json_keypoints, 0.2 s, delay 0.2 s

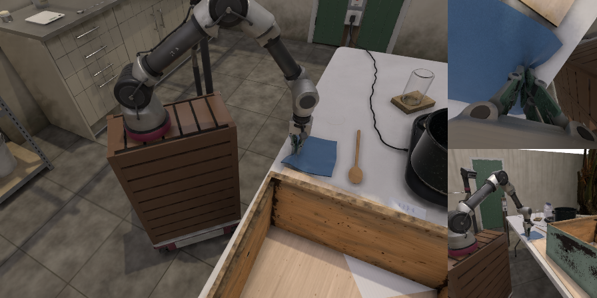R 485 465 765, 0 0 -100, -59 -81 0, 6. Camera 1189 17 1591, -69 15 -71, 28 96 -7
{"arm": {"points": [484.4, 465.6, 885.3, 492.5, 475.9, 765.3, 477.3, 454.9, 765.3]}}

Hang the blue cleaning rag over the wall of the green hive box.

{"arm": {"points": [483.4, 464.9, 949.0, 489.7, 472.6, 829.0, 477.9, 456.4, 829.0]}}
